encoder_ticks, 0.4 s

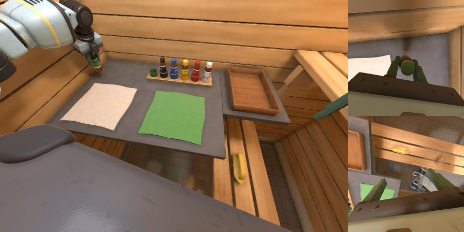R joints 150 58 -90 122 115 -102 -58, 400 -255 1023, 0 0 -100, -82 -57 0, 110. L joints 133 56 -104 59 78 -87 83, 604 601 902, 5 34 -94, 99 -16 0, 33. Torso joints 329. Base. Head 20 54. Camera 207 25 1219, 55 20 -81, 34 -94 0
3750,2707,1030,3435,3356,889,1386,110,3567,2684,870,2715,2931,1055,2996,33,329,0,0,2048,2276,2668

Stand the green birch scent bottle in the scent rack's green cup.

3743,2709,1026,3439,3350,895,1386,110,3568,2635,880,2770,2935,1042,3019,0,334,0,0,2048,2275,2668
